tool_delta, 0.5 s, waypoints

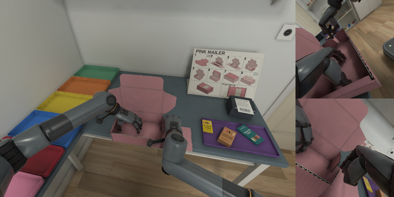R 103 559 424, 7 91 42, 15 -42 89, 0, tips 24 44 81, 24 47 124, 6 44 75, -13 40 67. L -96 604 446, 1 100 1, -100 1 5, 80, tips 17 1 124, 28 -95 125, 6 -96 125, -17 -95 121. Base. Head 9 41. Camera 1402, 0 66 75, 100 0 0

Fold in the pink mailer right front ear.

R502470487524500500500t500501500i500501500m500500500r500500500 L501501514498502500485t500495500i500504500m500502500r500500500 B500500500 E500500
